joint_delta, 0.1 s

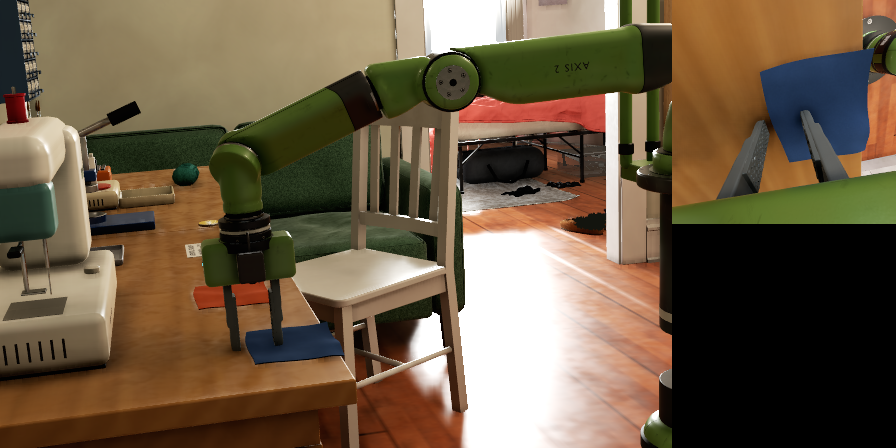R joints 5 86 26 -23 81 63, 584 -55 763, -2 0 -100, -100 2 2, 42. Camera 688 1108 1152, -18 -96 -20, -98 19 -6

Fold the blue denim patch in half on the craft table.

R500501503503492503500
